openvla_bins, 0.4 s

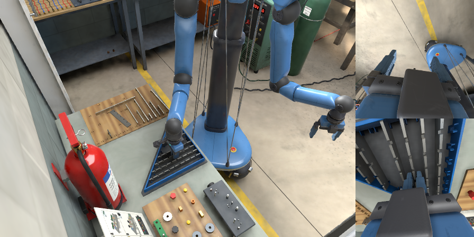R -14 181 1326, 2 65 76, 50 65 -57, 13. L 709 85 1287, 2 65 76, -99 -12 12, 94. Base. Camera 1154, -2 -65 -76

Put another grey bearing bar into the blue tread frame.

128 126 126 128 128 128 35 128 128 128 128 128 128 255 128 128 128
